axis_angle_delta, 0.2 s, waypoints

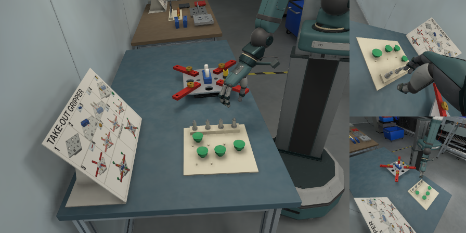R 468 -281 117, 5 -3 -100, 80 -60 6, 44, tips 15 17 125, 24 76 126, 6 76 125. Base. Camera 1235 -88 642, -69 -41 -59, -44 89 -11

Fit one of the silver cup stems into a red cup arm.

position: 3.3 1.4 -1.9; rotation: -0.10 -0.10 0.99 3.5; gripper: 4.0; thumb: 0.0 0.1 0.0; index: 0.0 -0.1 0.0; middle: 0.0 -0.1 0.0
base: 0.0 0.0 0.0
